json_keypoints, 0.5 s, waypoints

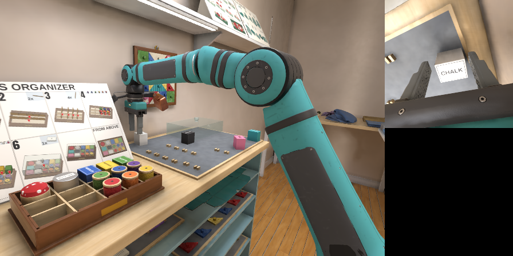R 827 -386 926, 0 0 -100, 85 -53 0, 60. Camera 365 355 1136, 27 -94 -22, -96 -28 4
{"arm": {"points": [827.1, -385.3, 1045.6, 793.4, -364.3, 925.5, 861.2, -406.7, 925.7]}}

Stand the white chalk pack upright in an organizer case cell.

{"arm": {"points": [826.3, -385.9, 1027.4, 792.4, -365.1, 907.3, 860.5, -407.0, 907.4]}}
